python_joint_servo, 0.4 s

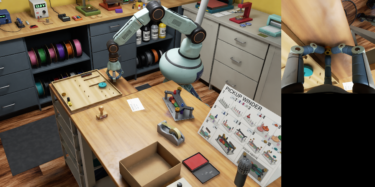R joints 131 59 81 10 47 -140, -425 -445 811, 1 1 -100, 100 3 1, 20, tips 0 -19 132, 15 9 132, -15 8 132. Torso joints 233. Base. Camera 532 -1816 1824, -40 73 -56, 87 49 1
arm.servo_j([2.284, 1.028, 1.419, 0.182, 0.828, -2.447])
arm.gripper.move(0.020)
arm.move_thumb(0.000, -0.019, 0.132)
arm.move_index(0.015, 0.009, 0.132)
arm.move_middle(-0.015, 0.008, 0.132)
torso.move(0.233)
base.move(0.000, 0.000, 0.000)

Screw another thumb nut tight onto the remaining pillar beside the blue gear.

arm.gripper.move(0.016)
arm.move_thumb(0.000, -0.018, 0.131)
arm.move_index(0.014, 0.006, 0.131)
arm.move_middle(-0.013, 0.007, 0.130)
